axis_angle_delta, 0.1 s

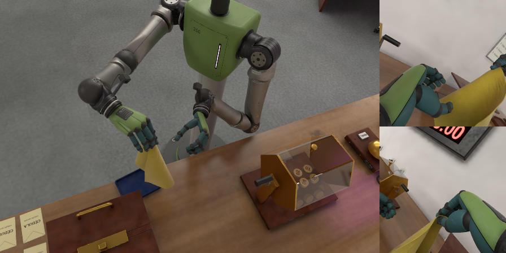R 628 147 397, -1 56 -83, -3 83 56, 0, tips 15 43 124, 22 53 126, 4 49 126, -12 47 122, -28 49 109. L 508 182 272, 96 -19 -20, -23 -95 -20, 46, tips 15 -16 125, 21 -78 125, 4 -77 125, -13 -78 122, -27 -80 109. Camera 928 447 1094, -49 -29 -82, -59 81 6

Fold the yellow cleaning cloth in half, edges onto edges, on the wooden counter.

right position: 0.0 0.0 0.2; rotation: 0.00 0.00 1.00 2.0; thumb: 0.7 4.3 -2.7; index: -0.5 -2.9 -1.5; middle: 0.1 -1.3 -0.8; little: 0.0 0.0 0.0
left position: -0.4 -1.9 -2.6; rotation: -0.93 0.16 -0.33 7.6; gripper: 4.6; thumb: 0.0 0.0 0.0; index: 0.0 0.0 0.1; middle: 0.0 -0.1 0.1; ring: 0.0 0.0 0.0; little: 0.0 0.0 0.0
